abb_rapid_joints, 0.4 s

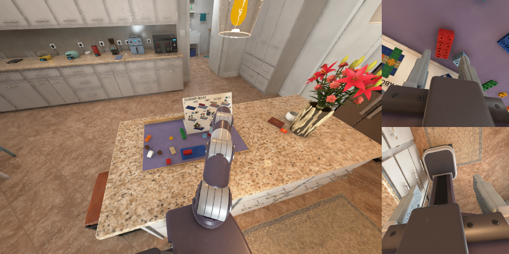R joints -15 1 6 125 0 48 15, 331 -114 1220, 0 0 -100, 0 -100 0, 94. L joints 62 69 8 46 -10 52 -120, 304 716 1007, -8 15 -99, -90 -43 1, 52. Torso joints 864. Base. Head 76 45. Camera -38 82 1743, 17 69 -71, 97 -24 0
T_ROB_R: MoveAbsJ [-15.0,0.6,6.3,125.2,0.1,47.9,15.0], vmax, fine, tool0;
T_ROB_R: g_MoveTo 94.0;
T_ROB_L: MoveAbsJ [62.0,69.0,8.0,45.8,-10.5,52.0,-120.4], vmax, fine, tool0;
T_ROB_L: g_MoveTo 51.6;
Set_torso [864.4];
Set_base [0.0,0.0,0.0];
Set_head [76.0,44.7];

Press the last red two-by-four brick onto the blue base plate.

T_ROB_R: MoveAbsJ [-15.1,0.7,6.3,125.2,0.1,47.9,15.0], vmax, fine, tool0;
T_ROB_L: MoveAbsJ [61.8,71.0,7.7,44.3,-10.6,51.3,-120.1], vmax, fine, tool0;
